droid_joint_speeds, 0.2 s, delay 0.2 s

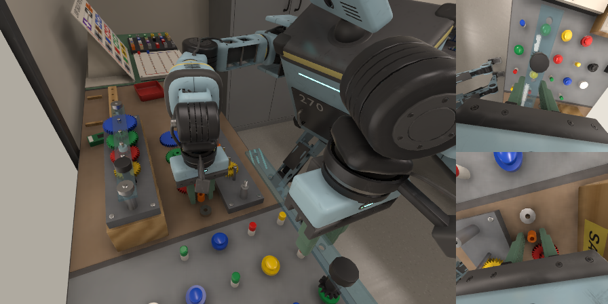R joints 126 6 -91 66 93 -91 -12, 586 -1 15, 0 0 -100, 96 -29 0, 31. L joints 151 38 -104 81 -69 98 115, 570 255 172, 0 0 -100, 96 -30 0, 29. Torso joints 330. Base. Camera 771 291 458, -50 -56 -66, -77 63 5

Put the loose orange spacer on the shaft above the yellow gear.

[0.00, -0.01, 0.00, -0.02, 0.00, 0.00, -0.01, 0.93, 0.00, 0.00, 0.00, 0.00, 0.00, 0.00, 0.00, 0.84, 0.000, 0.000, 0.000, 0.00]
